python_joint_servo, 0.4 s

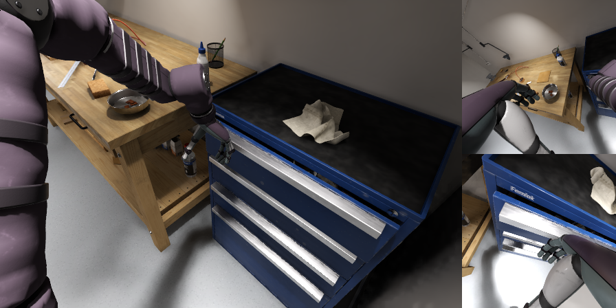R joints -28 44 -46 98 -5 37 63, 591 -326 898, -16 34 -93, 38 -84 -38, 100, tips 15 -15 140, 21 99 141, 4 100 140, -12 100 136, -27 103 121. L joints -30 16 18 74 135 -79 -136, 487 -53 1307, 0 0 -100, -100 0 0, 114, tips 15 24 137, 21 -109 141, 4 -109 141, -13 -110 136, -28 -111 118. Torso joints 521. Camera 64 -386 1397, 73 -3 -68, -3 -100 2
right.servo_j([-0.495, 0.760, -0.798, 1.719, -0.087, 0.654, 1.092])
right.gripper.move(0.100)
right.move_thumb(0.015, -0.015, 0.140)
right.move_index(0.021, 0.099, 0.141)
right.move_middle(0.004, 0.100, 0.140)
right.move_ring(-0.012, 0.100, 0.136)
right.move_little(-0.027, 0.103, 0.121)
left.servo_j([-0.521, 0.283, 0.315, 1.283, 2.360, -1.374, -2.371])
left.gripper.move(0.114)
left.move_thumb(0.015, 0.024, 0.137)
left.move_index(0.021, -0.109, 0.141)
left.move_middle(0.004, -0.109, 0.141)
left.move_ring(-0.013, -0.110, 0.136)
left.move_little(-0.028, -0.111, 0.118)
torso.move(0.521)

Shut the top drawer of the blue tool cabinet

right.servo_j([-0.406, 0.786, -0.754, 1.612, -0.088, 0.692, 1.052])
right.gripper.move(0.101)
right.move_thumb(0.015, -0.016, 0.140)
right.move_index(0.021, 0.100, 0.141)
right.move_middle(0.005, 0.102, 0.140)
right.move_ring(-0.012, 0.101, 0.136)
right.move_little(-0.027, 0.102, 0.121)
left.servo_j([-0.521, 0.283, 0.315, 1.283, 2.361, -1.375, -2.371])
